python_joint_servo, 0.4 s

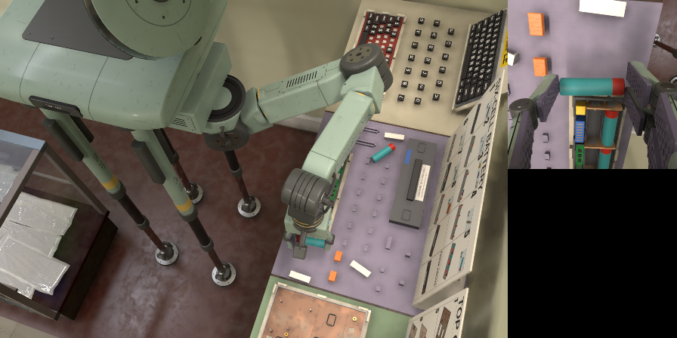R joints -27 110 65 119 60 100 -13, 507 -229 888, 0 0 -100, -100 -6 0, 64. Torso joints 495. Camera 654 -615 1991, -26 41 -87, 94 32 -12
arm.servo_j([-0.470, 1.919, 1.129, 2.085, 1.044, 1.753, -0.236])
arm.gripper.move(0.064)
torso.move(0.495)

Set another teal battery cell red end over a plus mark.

arm.servo_j([-0.736, 1.976, 1.087, 2.195, 0.964, 1.686, -0.730])
arm.gripper.move(0.058)
torso.move(0.496)
